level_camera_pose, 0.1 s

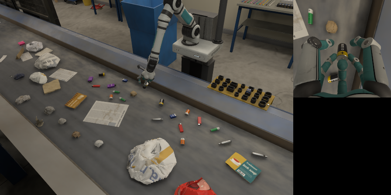R -96 1058 1369, -29 94 17, 95 28 12, 45, tips 0 -47 147, 44 -15 147, 14 19 151, 13 -17 93, -21 -8 150. Base. Camera 1189, -6 66 75, 100 8 0
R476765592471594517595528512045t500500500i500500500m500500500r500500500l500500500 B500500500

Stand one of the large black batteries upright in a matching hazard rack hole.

R476761592471594517595527512030m495495497l507504497
